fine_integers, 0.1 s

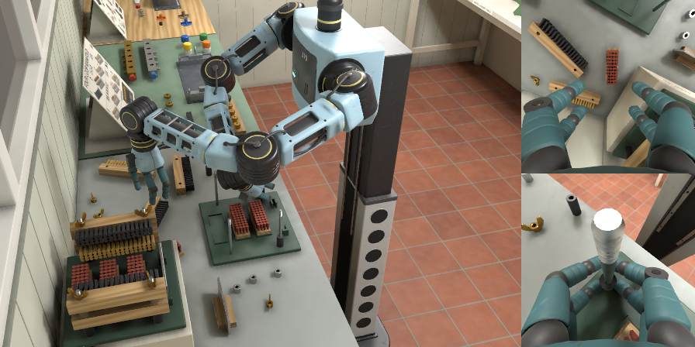R 223 -36 42, -51 -49 -71, -69 72 0, 0, tips 19 -10 128, 19 5 126, -19 15 130, -19 -15 130. L 558 134 239, 0 0 -100, -40 92 0, 57, tips 19 37 131, 19 -36 131, -19 -37 131, -19 37 131. Base. Camera 564 1303 1115, -20 -78 -59, -97 25 -1
22333,-3610,4229,8884,-22142,3695,0,1852,-1016,12772,1857,462,12637,-1857,1479,13000,-1857,-1474,13001,55772,13396,23875,6422,-30731,23,5693,1857,3670,13106,1857,-3643,13134,-1857,-3745,13135,-1857,3681,13130,0,0,0

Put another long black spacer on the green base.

22431,-3517,4293,8880,-22141,3700,1774,1852,-2016,13072,1857,1862,13037,-1857,1779,13000,-1857,-1774,13001,56581,12494,22299,6424,-30731,21,5730,1857,3689,13108,1857,-3678,13136,-1857,-3712,13056,-1857,3644,13117,3,-2,0
